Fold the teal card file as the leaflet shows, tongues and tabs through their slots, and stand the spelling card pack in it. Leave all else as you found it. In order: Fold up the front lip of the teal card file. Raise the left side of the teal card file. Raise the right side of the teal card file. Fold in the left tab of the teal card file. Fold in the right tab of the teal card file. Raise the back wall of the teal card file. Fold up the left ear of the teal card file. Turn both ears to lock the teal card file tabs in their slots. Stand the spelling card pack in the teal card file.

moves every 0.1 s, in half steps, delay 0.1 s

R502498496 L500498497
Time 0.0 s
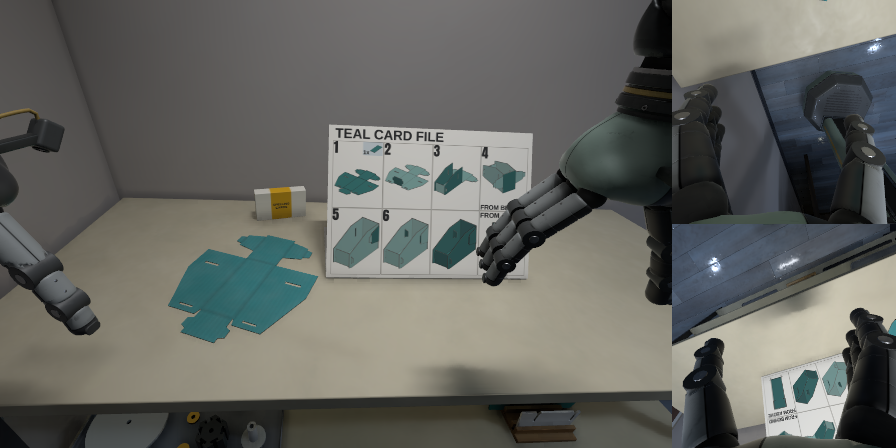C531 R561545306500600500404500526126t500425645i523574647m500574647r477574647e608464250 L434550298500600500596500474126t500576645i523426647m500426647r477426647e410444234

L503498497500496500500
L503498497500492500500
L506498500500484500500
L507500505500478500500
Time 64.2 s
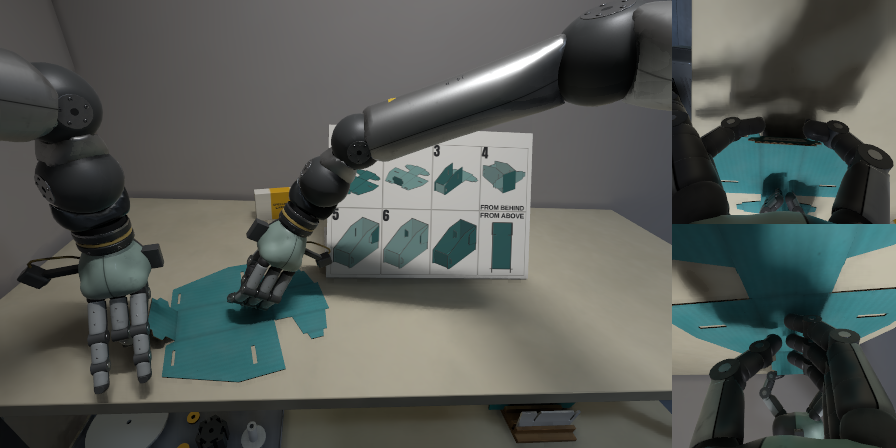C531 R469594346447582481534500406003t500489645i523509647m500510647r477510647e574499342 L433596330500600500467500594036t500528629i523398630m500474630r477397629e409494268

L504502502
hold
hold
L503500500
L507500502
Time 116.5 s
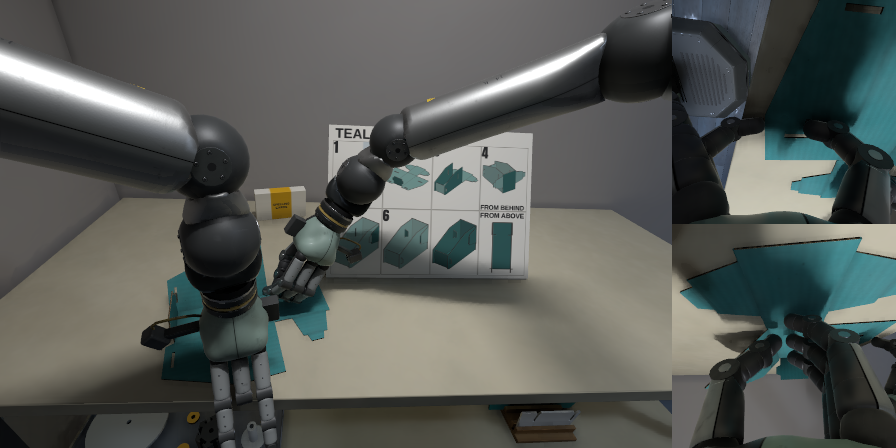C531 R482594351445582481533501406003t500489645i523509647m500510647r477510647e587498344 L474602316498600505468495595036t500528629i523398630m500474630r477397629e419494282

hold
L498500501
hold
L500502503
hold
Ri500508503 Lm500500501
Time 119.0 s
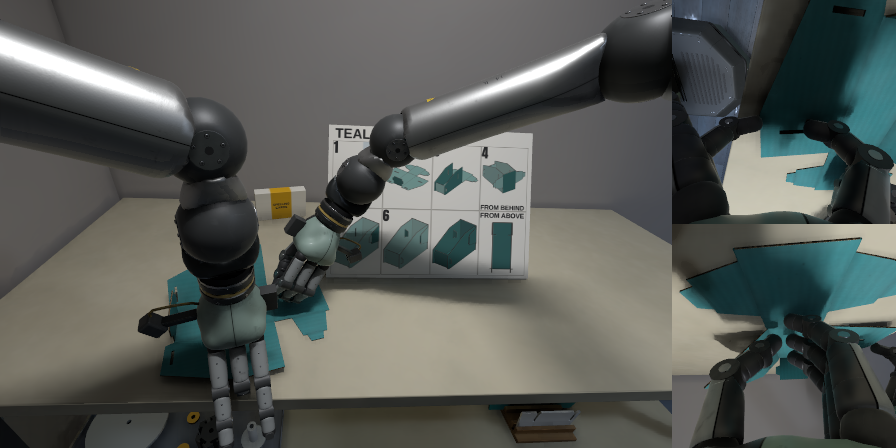C531 R482594351445582481533501406003t500489645i523509647m500510647r477510647e587498344 L474598317498600505468495595039t500528629i523398630m500472632r477397629e419491282

L500488506
L500486506
L500486506m500506497
L500488506m500507497
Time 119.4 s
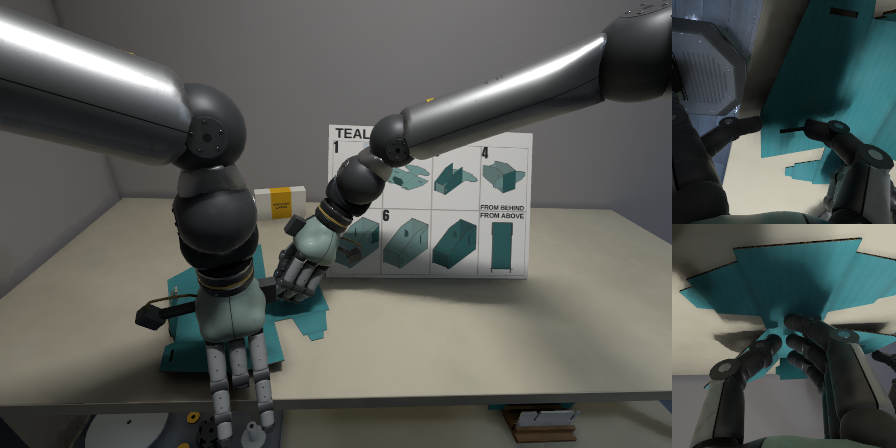C531 R482594351445582482533501406003t500489645i523509647m500510647r477510647e586498344 L473595318498600505468495595038t500528629i523398630m500472631r477397629e419490281

L500490506
L501492504
hold
Lm500507497
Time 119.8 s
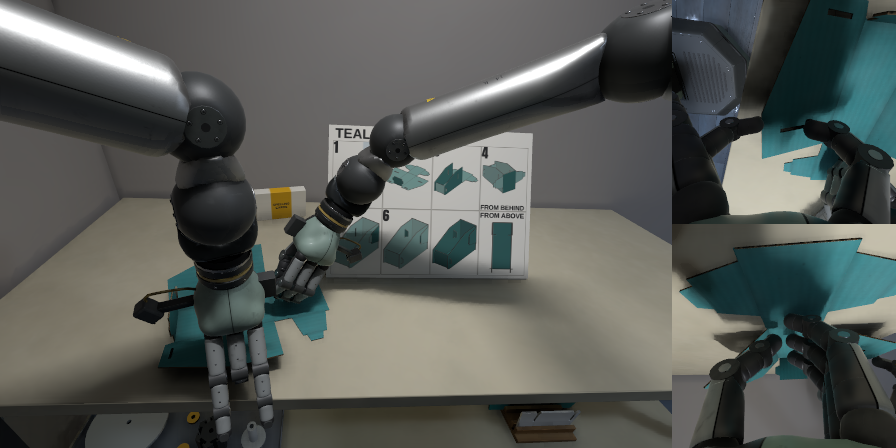C531 R482594351445582482533501406003t500489645i523509647m500510647r477510647e586498344 L473593318498600505468495595037t500528629i523398630m500473631r477397629e419489281

Lm500507498
hold
Ri500510504 L501498504
L501496504
L500492506
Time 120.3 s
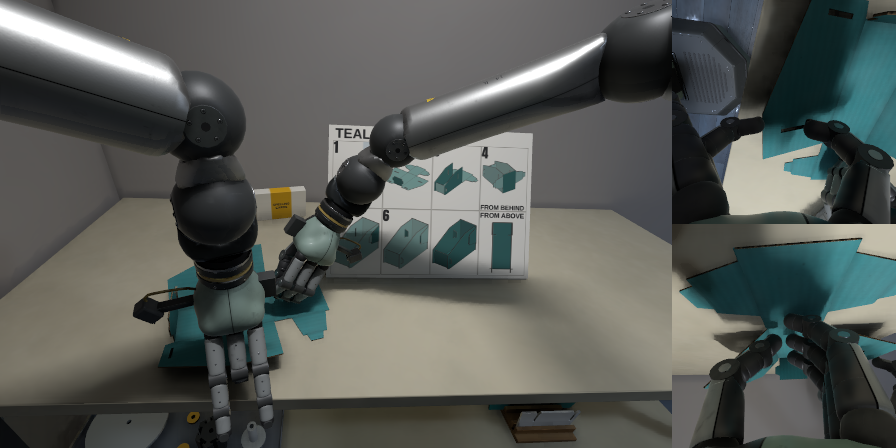C531 R482594351445582482533501406003t500489645i523509647m500510647r477510647e586498344 L473593318498600505468495595037t500528629i523398630m500474630r477397629e419489281

L499488508
L499486511
L497486513
L497486513
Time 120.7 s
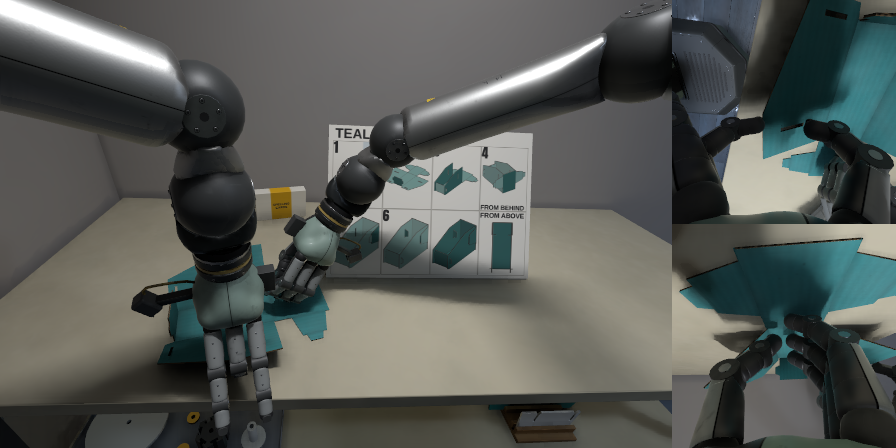C531 R482594351445582482533501406003t500489645i523509646m500510647r477510647e586498344 L473591319498600505468495595037t500528629i523398630m500474630r477397629e418487281

L497486513
L497486513
L497486513
L497486513
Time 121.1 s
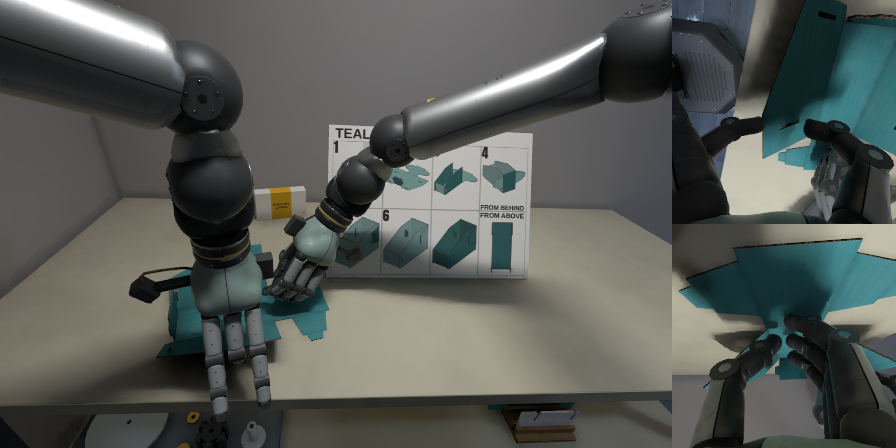C531 R482594351445582482533501406003t500489645i523509646m500510647r477510647e586498344 L472588321498600505468495595037t500528629i523398630m500474630r477397629e419486281

L499490511
L499494508
L501498504m500505500
hold
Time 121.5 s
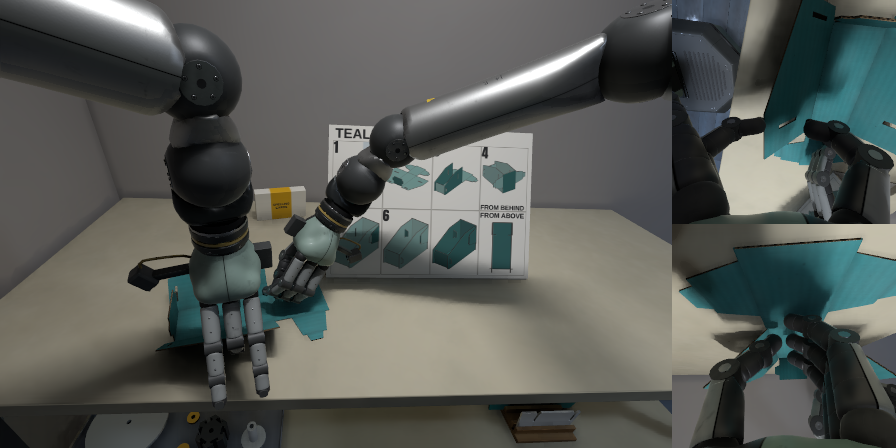C531 R482594351445582482533501406003t500489645i523509646m500510647r477510647e586498344 L472585322498600505468495595035t500528629i523398630m500475629r477397629e419485281

hold
Lm500504500
L501500504
Ri500511504 L501498504
L501496507m500504500
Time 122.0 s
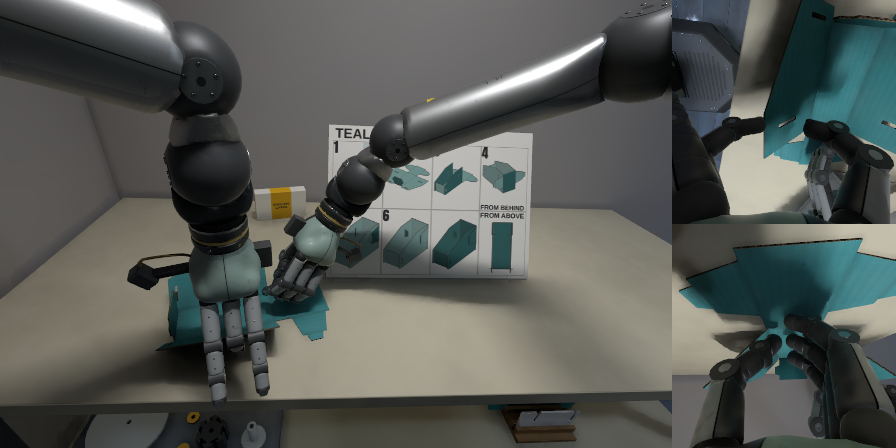C531 R482594351445582482533501406003t500489645i523509646m500510647r477510647e586498344 L472585322498600505468495595035t500528629i523398630m500475631r477397629e419484281

L498494510
L497492513m500503499
L496492514
L496492514
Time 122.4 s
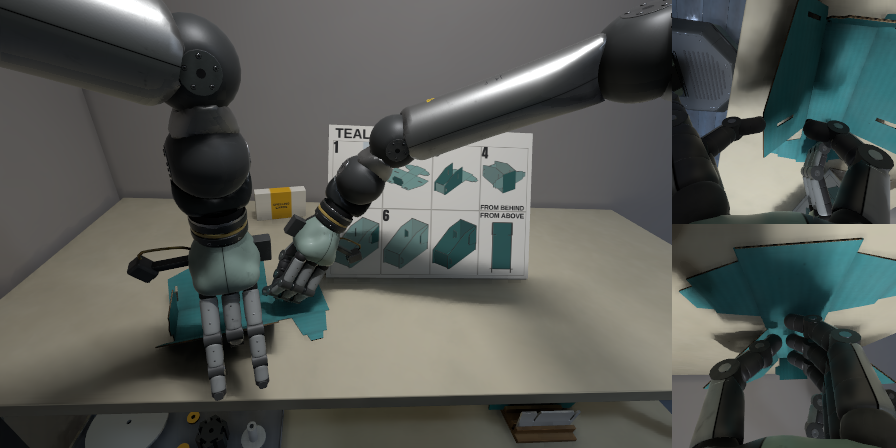C531 R482594351445582482533501406003t500489645i523510646m500510647r477510647e586498344 L471583324499600505468495595036t500528629i523398630m500475631r477397629e419483281

Ri500510505 L496492514
R505518496 L496492514m500502500
L496492514
L497494513
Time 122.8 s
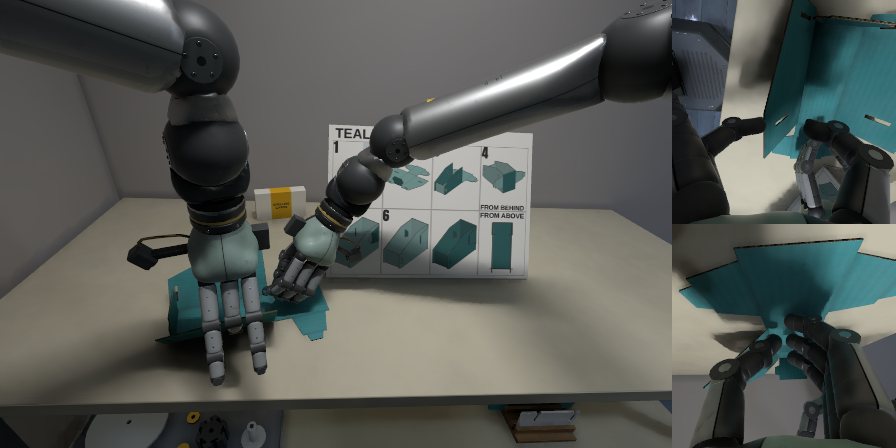C531 R482594351445582482533501406003t500489645i523509646m500510647r477510647e587498344 L470581327498600505468495595035t500528629i523398630m500475630r477397629e419483281

L499494511
L499496508m500501501
L500498506
Ri500511505 Lm500499500
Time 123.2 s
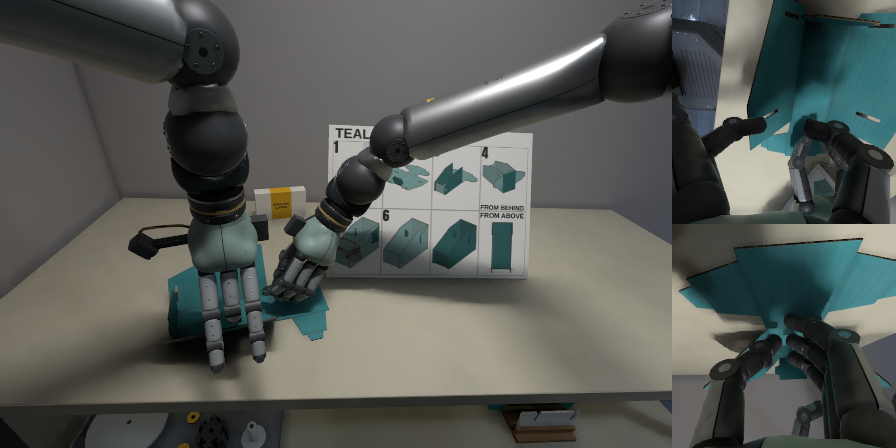C531 R482594351445582482533501406003t500489645i523509646m500510647r477510647e587498344 L470580329498600505468495595034t500528629i523398630m500476630r477397629e420482281

Lm500498500
hold
hold
Lt500509506m500490506
Lt500533511m500465512
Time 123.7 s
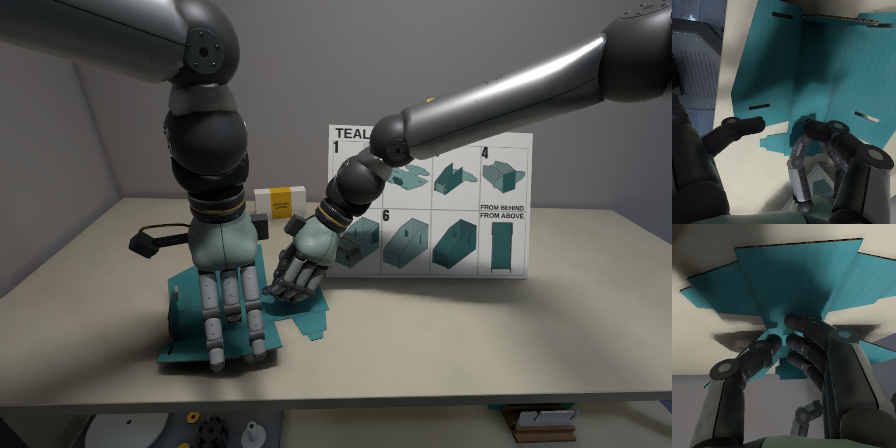C531 R482594351445582482533501406003t500489645i523509647m500510647r477510647e587498344 L470580329498600505468495595036t500528629i523398630m500474631r477397629e420482281

Lt500557505i500498498m500440505
Lt500561492i500497497m500438492
Lt500544486m500461487
Lm500483490
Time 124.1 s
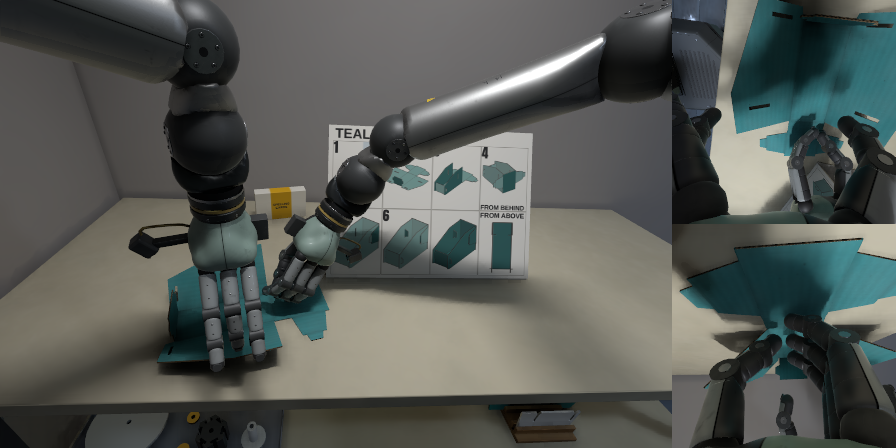C531 R482594351445582482533501406003t500489645i523510647m500510647r477510647e587498344 L470580329498600505468495595126t500584636i523398630m500409636r477397629e420482281

Lt500512492i500497497m500493495
Lt500507495
Lt500501500i500502501m500503502r500502501
L499500496504500502500t500495504i500506503m500509505r500506503
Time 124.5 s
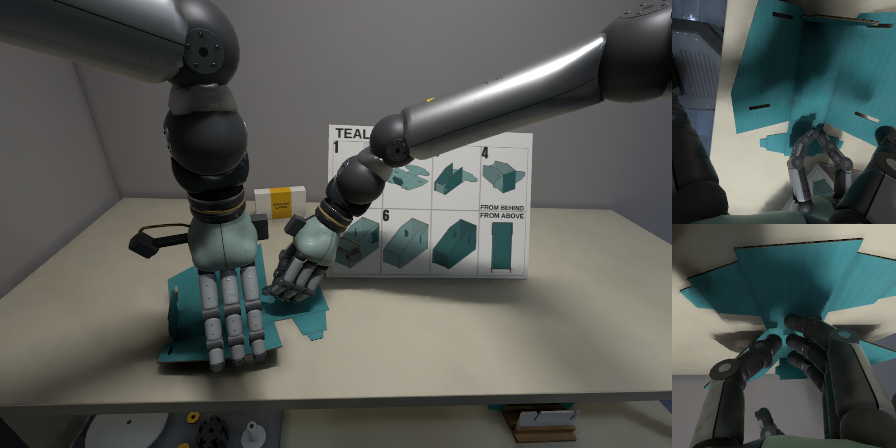C531 R482594351445582482533501406003t500489645i523510647m500510647r477510647e587498344 L470580329498600505468495595126t500601626i523398629m500398629r477398629e420482281

L498498494510500502500t500491508i500509504m500511507r500510505
L494496492514500504500t500489509i500510505m500511507r500511506
L491494489518502506500t500490508i500507503m500505503
L488492486523500509500t500495504i500503502m500504503r500505504
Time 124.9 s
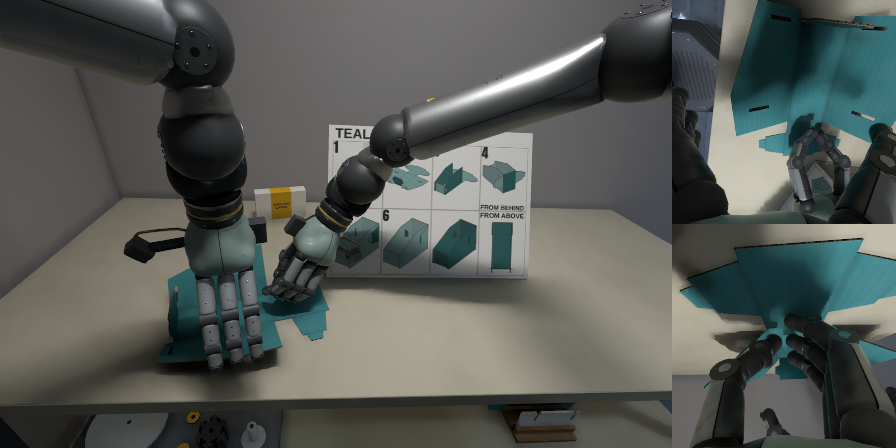C531 R482594351445582482533501406003t500489645i523509647m500510647r477510647e587498344 L469580328496599513468487594126t500593633i523409636m500411637r477409635e417482278

L487492485526500509500t500496503i500504502r500504503
L489490483528500508500i500503502m500502502r500501501
L490490482528500508500t500490505i500507504m500506503r500504502
L489492483526500509500t500500501i500499499m500501500r500501500
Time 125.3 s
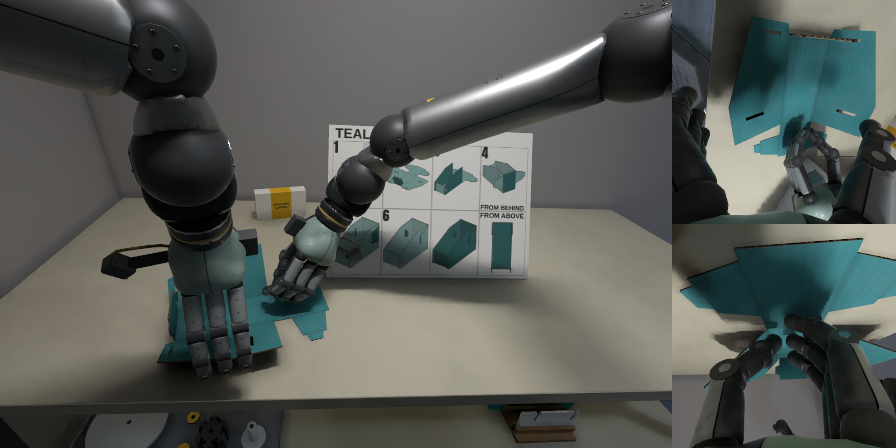C531 R482594351445582482533501406003t500489645i523509647m500510647r477510647e587498344 L466578325490594532470466589126t500588637i523413638m500414639r477413638e413482272

L487494485526500509500t500501499i500499500r500501501e493502488
L487494485526500509500i500499500
L487492485527500511500t500501499
L487492485527500511500
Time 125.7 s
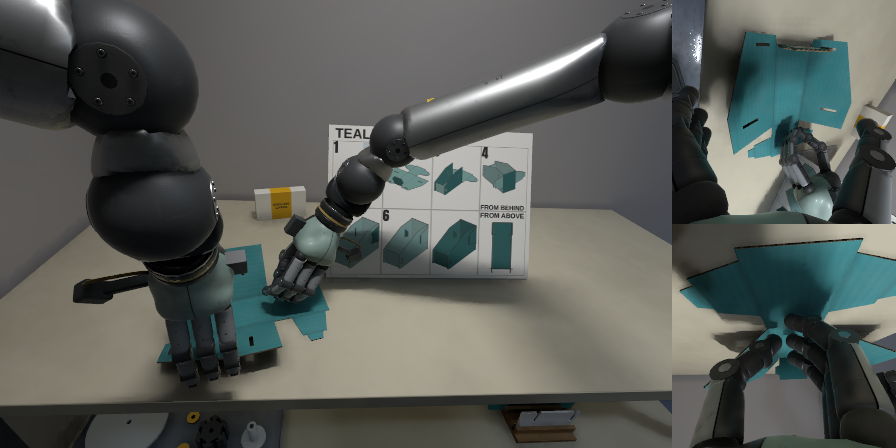C531 R482594351445582482533501406003t500489645i523509647m500510647r477510647e587498344 L463576322483585550473447580126t500587638i523414639m500415639r477414639e411483270

L490494485526500509500
L491494486522500508500
L495496491517500504500e488552492
L496498495511500504500e480580480
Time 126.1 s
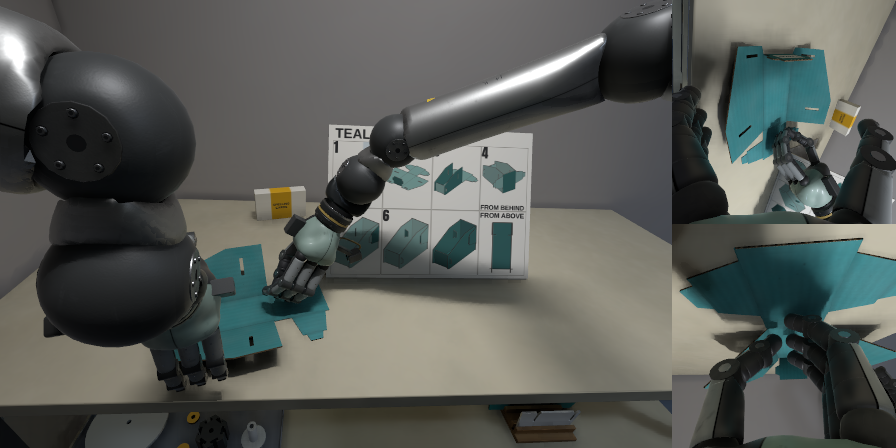C531 R482594351445582482533501406003t500489645i523509647m500510647r477510647e586498344 L461574320479573565477432570126t500587637i523414639m500414639r477414639e410489270

L493502498507500502500
Ri500510504 L497502500504500502500
hold
hold
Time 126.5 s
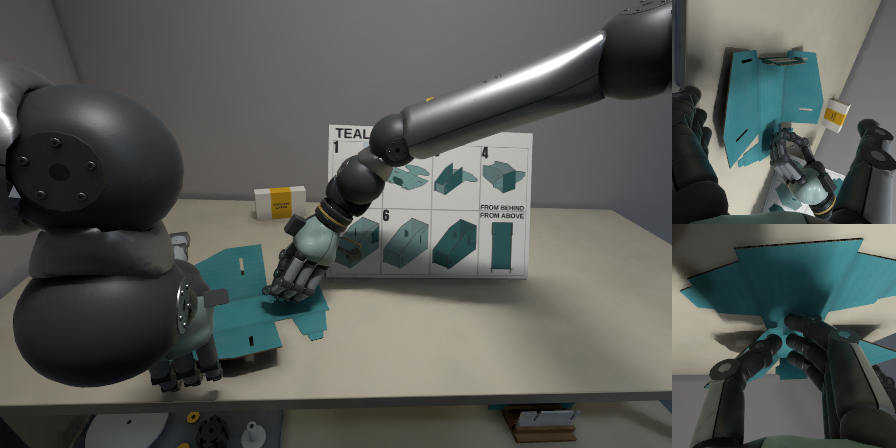C531 R482594351445582482533501406003t500489645i523509647m500510647r477510647e586498344 L459574319478570568478429567126t500587637i523414639m500414639r477414639e408496268

hold
hold
L502502499
L500504500e499492498
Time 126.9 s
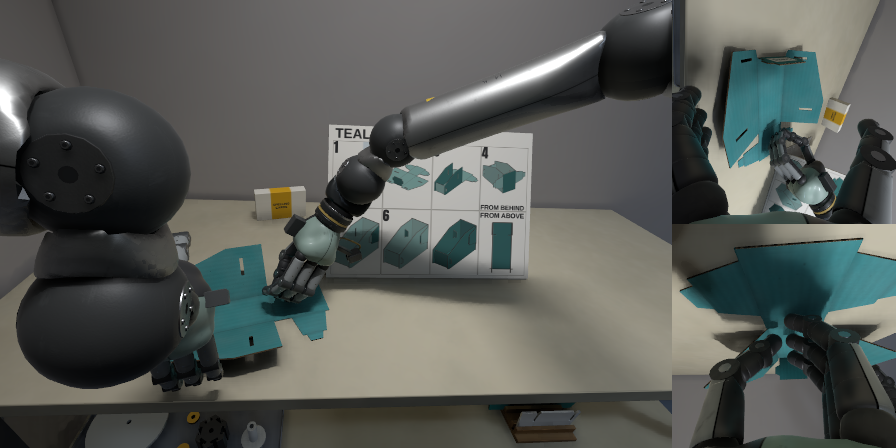C531 R482594351445582482533501406003t500489645i523509647m500510647r477510647e586498344 L459575319478570568478429567126t500587637i523414639m500414639r477414639e408496267

L501506502497500500500
L502506506496500498500e496490493
L504508507496500498500
L502510506496500498500
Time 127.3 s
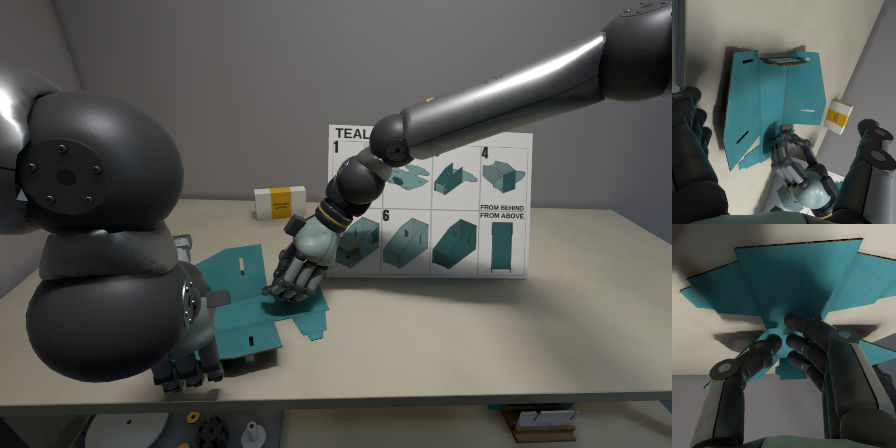C531 R482594351445582482533501406003t500489645i523509647m500510647r477510647e586498344 L459576320478572566477430568126t500587637i523414639m500414639r477414639e408494267

L502510506496500498500
L501512507494500500500
L499510508496500498500
L499504511
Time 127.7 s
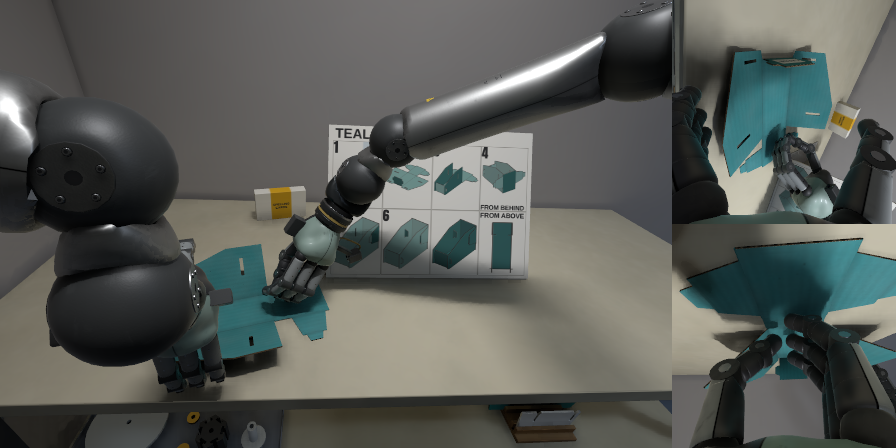C531 R482594351445582482533501406003t500489645i523510647m500510647r477510647e586498344 L459579322479574564477433570126t500587637i523414639m500414639r477414639e407495265

L496502511497500500500
L499500511
L499496514
L497492513499500498500
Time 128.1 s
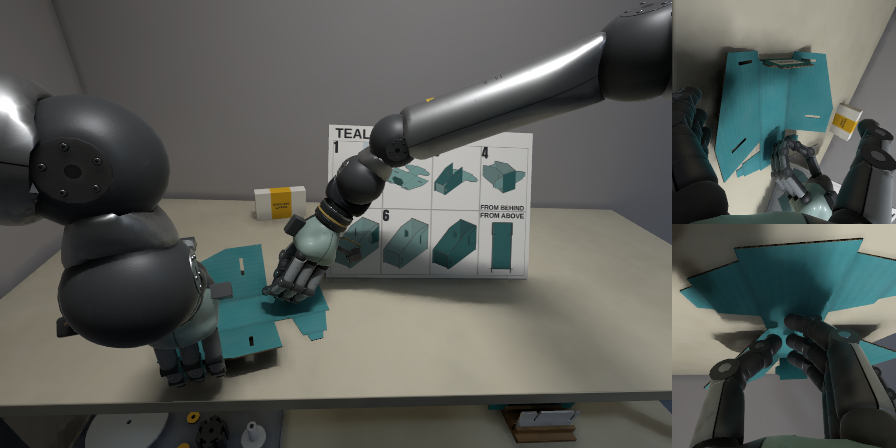C531 R482594351445582482533501406003t500489645i523510647m500510647r477510647e586498344 L458579325479575563476434571126t500587637i523414639m500414639r477414639e406495264

L498490510
L498488510497500500500
L498488510
L497490513496500498500
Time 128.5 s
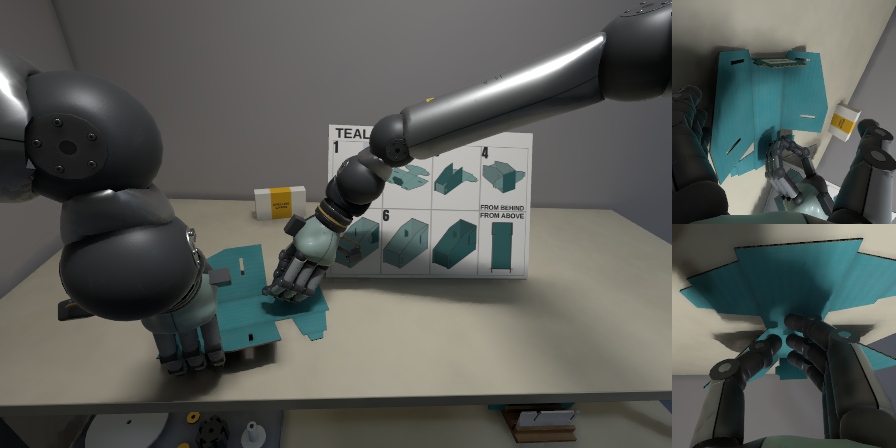C531 R482594351445582482533501406003t500489645i523510647m500510647r477510647e586498344 L457577327480576561476435572126t500587637i523414639m500414639r477414639e406493264

L497492513496500498500
L497492513496500498500
L497494513496500498500
L495496512494500500500
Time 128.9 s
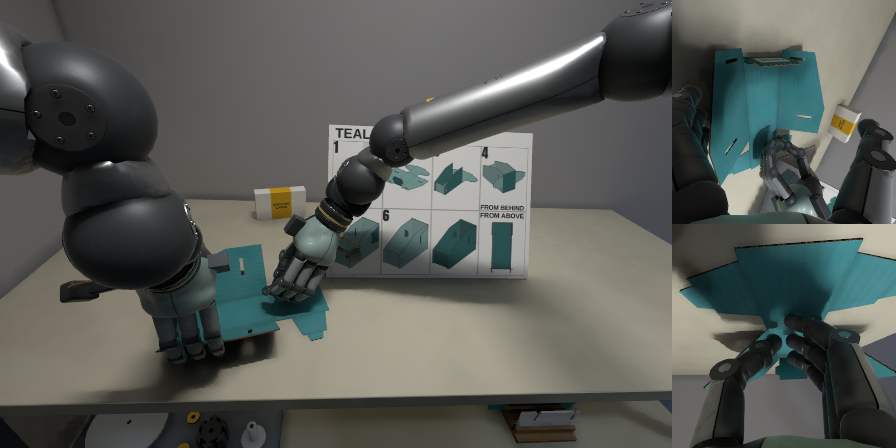C531 R482594351445582482533501406003t500489645i523509647m500510647r477510647e586498344 L457576330481579559475438575126t500587637i523414639m500414639r477413639e406492263

L495496512494500500500e501488502
L496496511496500498500
L498498510496500498500r500501501
L498500504r500502501
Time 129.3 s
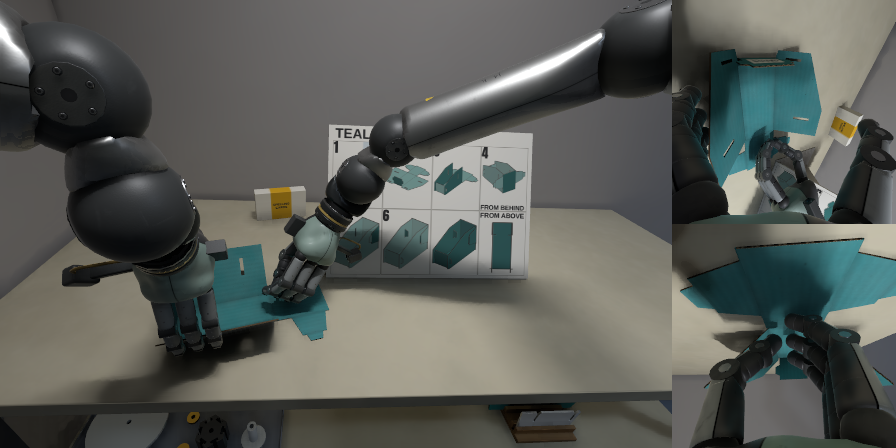C531 R482594351445582482533501406003t500489645i523510646m500510647r477510647e586497344 L456575332482581556475441577126t500587637i523414639m500414639r477413639e406490263

R505520496
hold
L501498502
hold
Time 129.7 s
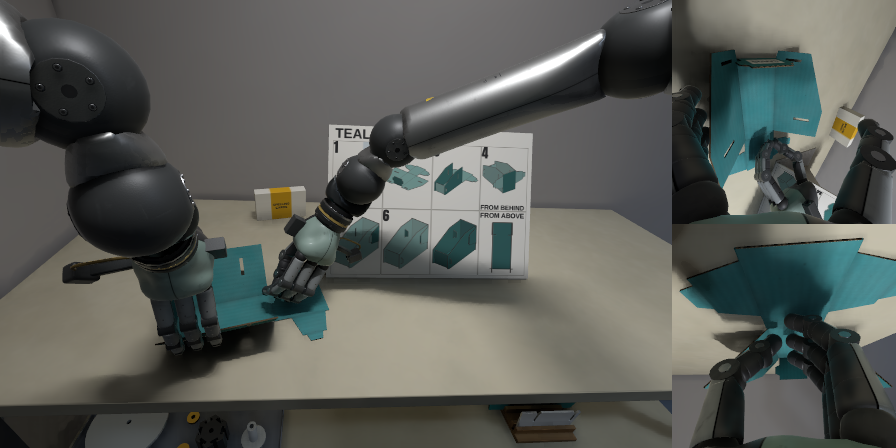C531 R482594351445582482533501406003t500489645i523510646m500510647r477510647e586497344 L455575332482581555475442577126t500587637i523414639m500414639r477414639e406490263

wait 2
L501500502
L500500503499500498500
L500498506496500498500
L499498508496500498500
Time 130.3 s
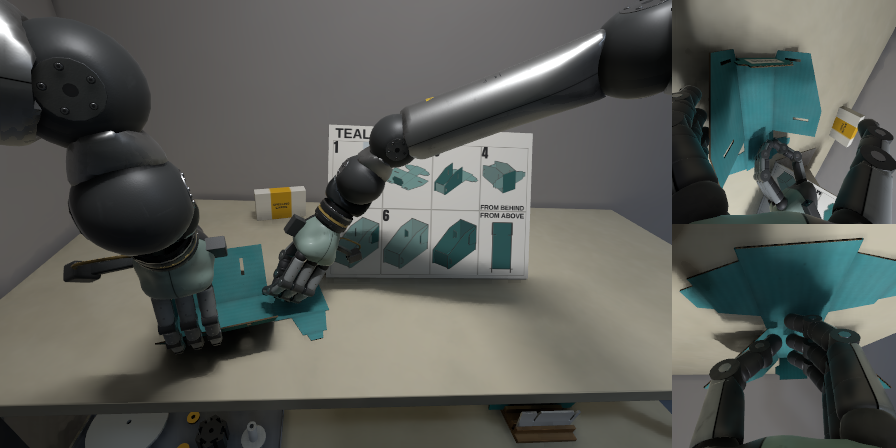C531 R482594351445582482533501406003t500489645i523510646m500510647r477510647e586497344 L455575333482582555474442577126t500587637i523414639m500414639r477414639e406490263

L499498511496500498500
L496498511494500500500r500501500
L496498511494500500500
L497498513493500498500
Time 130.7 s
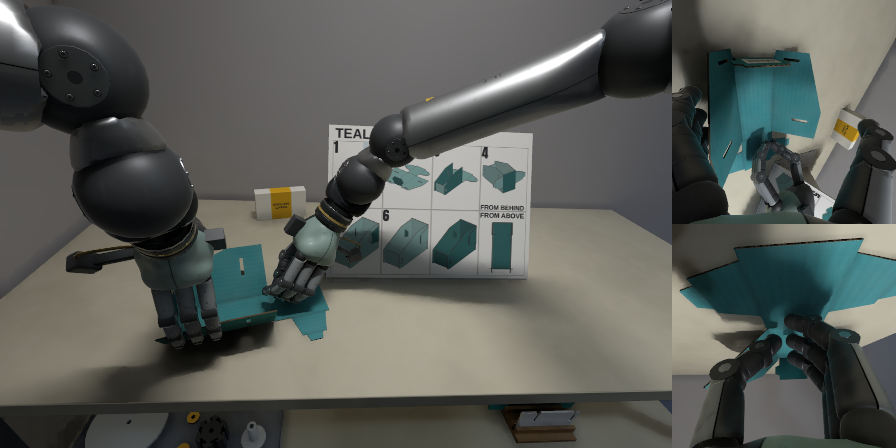C531 R482594351445582482533501406003t500489645i523510646m500510647r477510647e586497344 L454575335483584551474446580126t500587637i523414639m500414639r477414639e406489264

L497498513495500497500
L496500511493500498500r500501501
L496502511490500498500
L497502513490500498500
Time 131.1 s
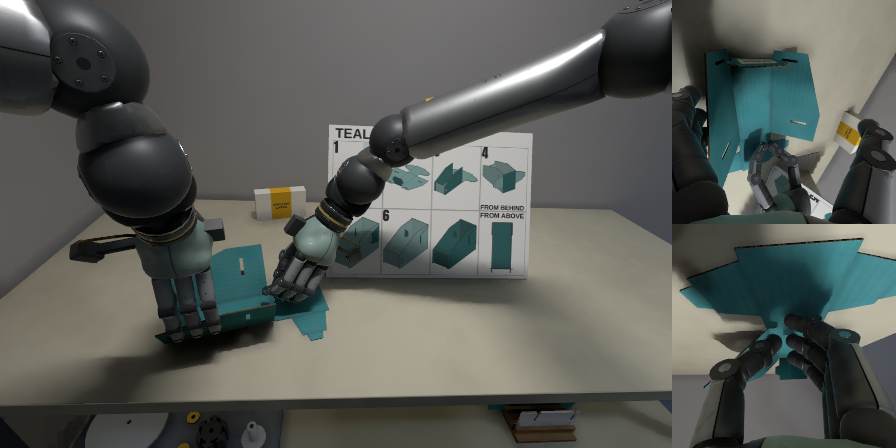C531 R482594351445582482533501406003t500489645i523509646m500510647r477510647e586497344 L454575337485587548473450582126t500587637i523414639m500414639r477414639e407489265

Ri500510505 L499504511489500496500
L498504510489500496500
L496504511489500496500
L497504513489500496500
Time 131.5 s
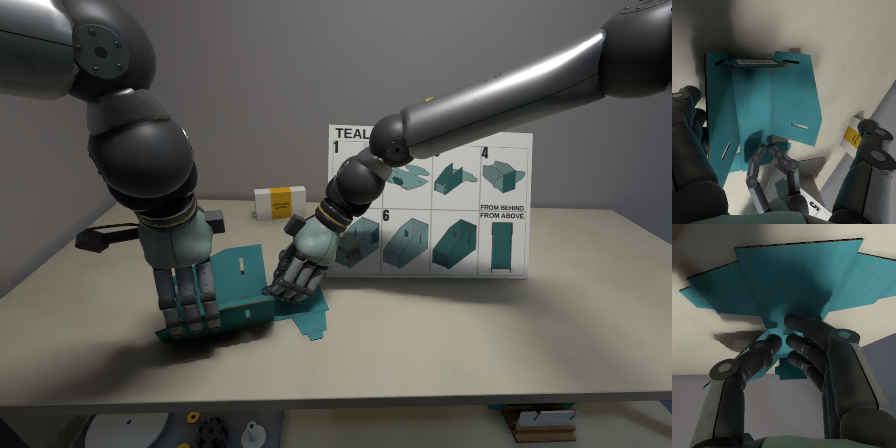C531 R482594351445582482533501406003t500489645i523509647m500510647r477510647e586497344 L453576340487591539472459587126t500587637i523414639m500414639r477413639e409488268

L497504513489498496500
L498506510489500496500r500502502
L498506510489500496500
L498506510486500496500
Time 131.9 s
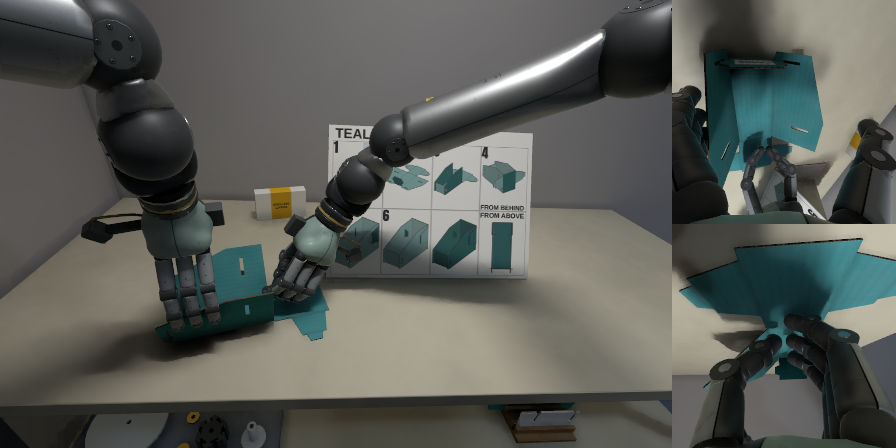C531 R482594351445582482533501406003t500489645i523509647m500510647r477510647e586497344 L452577342490594531471467590126t500587637i523414639m500414639r477413639e410488271

R505518496 L499506508486500496500r500503501
L500508506486500496500
L498508504486500496500
L498506504488500495500r500501500
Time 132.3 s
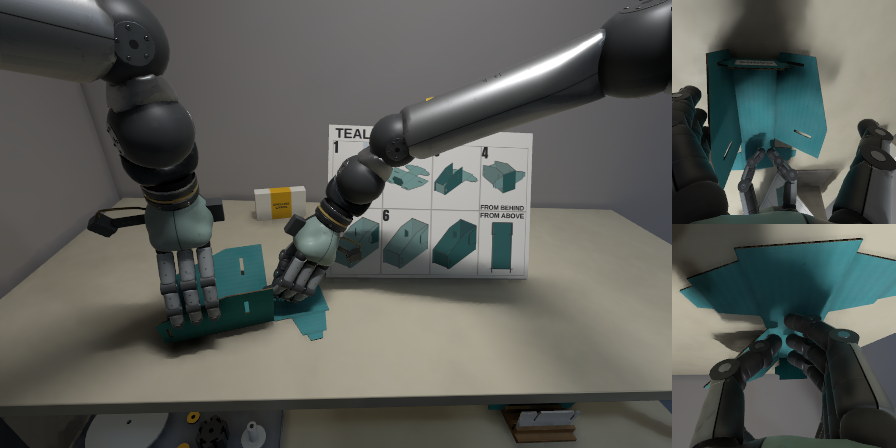C531 R482594351445582482533501406003t500489645i523509647m500510647r477510647e586497344 L452579343493598521470478593126t500587637i523414639m500414639r477415640e413488274

Ri500510504 L498504504488500495500
L498506504486498496500r500499500
L501508504486500496500e522492526
L503508503486500496500
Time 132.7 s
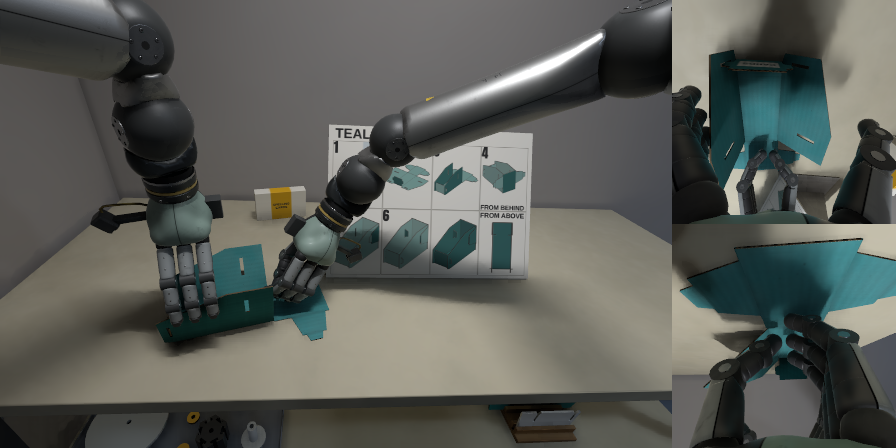C531 R482594351445582482533501406003t500489645i523509647m500510647r477510647e586497344 L451580344496599513469487594126t500587637i523414639m500414639r477415640e415488277

L501506502487500497500e519490523
L500508500486500496500
L501510502486500496500e523492525
Ri500510504 L503512500486500496500r500502500
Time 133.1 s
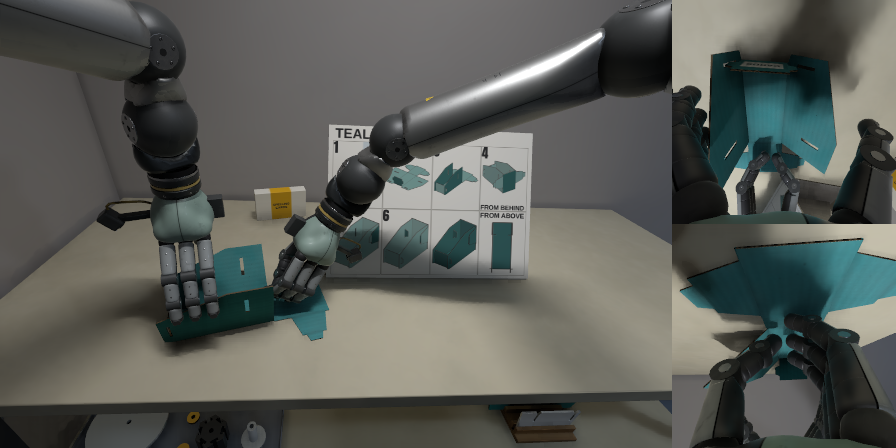C531 R482594351445582482533501406003t500489645i523509647m500510647r477510647e586497344 L451582344500600503469497595126t500587637i523414639m500414639r477413639e419486282

R505520496 L501508502488500495500e525494523
L502508499488500495500
R505518496 L500508500487500497500e526494525
L500508500487498497500
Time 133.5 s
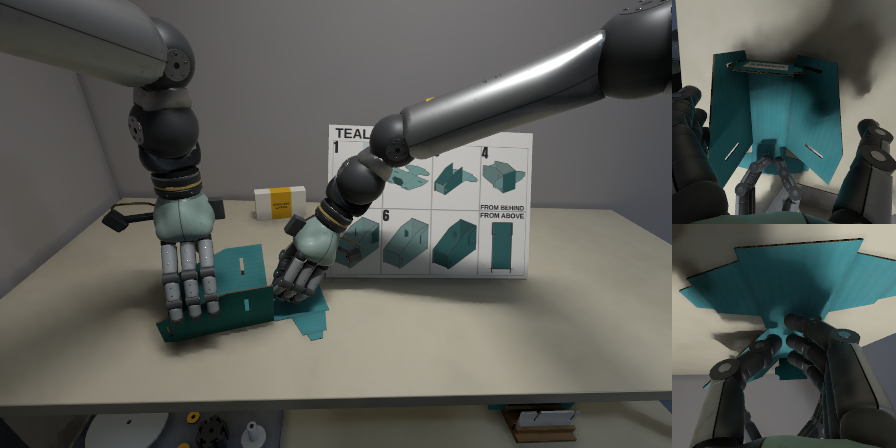C531 R482594351445582482533501406003t500489645i523509646m500510647r477510647e586497344 L452584344503600493469508595126t500587637i523414639m500414639r477415639e424485286

L501506502492500496500r500500501e524494519
R505520496 L500504497493500498500
hold
R505518496
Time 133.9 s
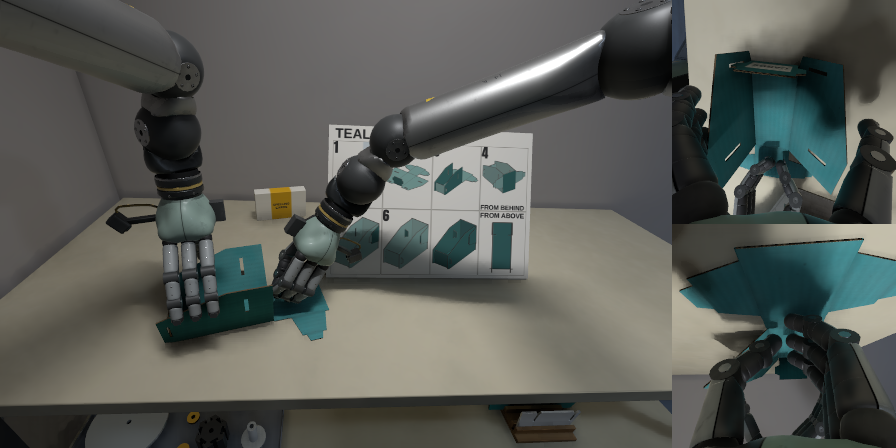C531 R482594351445582482533501406003t500489645i523509647m500510647r477510647e586497344 L452586344505599485469516594126t500587637i523414639m500414639r477413639e428483290

hold
hold
L502500499
L502502499r500502501
L502504496
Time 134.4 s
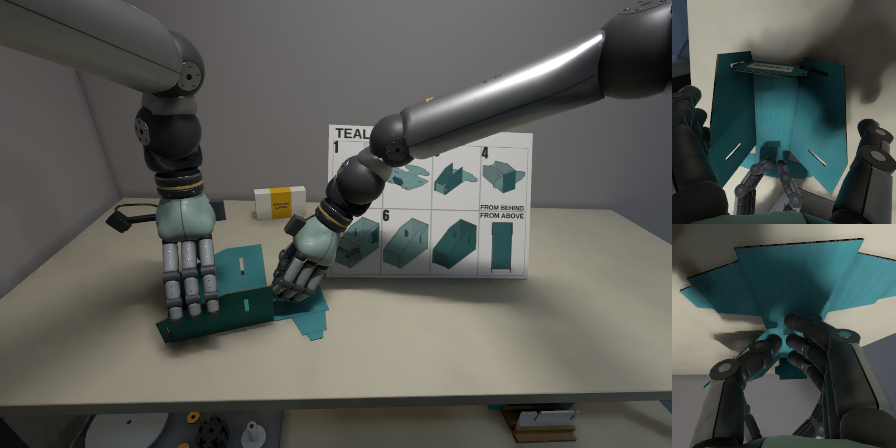C531 R482594351445582482533501406003t500489645i523510647m500510647r477510647e586497344 L452586344505599485469516594126t500587637i523414639m500414639r477414639e428484290

L502504496
L502504493
L504504492
L505506491503500500500
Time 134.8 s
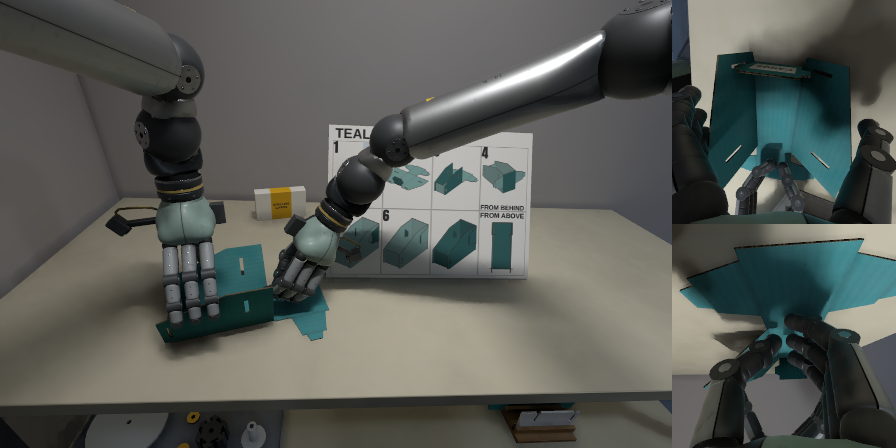C531 R482594351445582482533501406003t500489645i523510647m500510647r477510647e586497344 L452587342505599485469516594126t500587637i523414639m500414639r477414639e427484290

L505504488504500502500
L505502488504500502500
L504498489507500502500r500502501
L504496489508500504500
